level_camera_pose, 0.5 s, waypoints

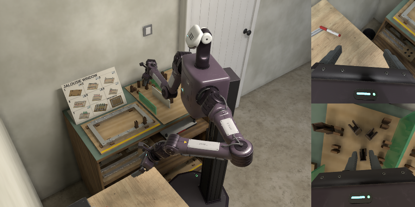R -102 1357 1941, -21 97 14, 57 0 82, 30. L -112 1160 936, -62 77 17, 27 0 96, 110. Base. Camera 1425, -1 63 78, 100 2 0
R474839735479597514557500582030 L472790484438577517527500596110 B500500500

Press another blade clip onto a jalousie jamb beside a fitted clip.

R475846735479597515557500582030
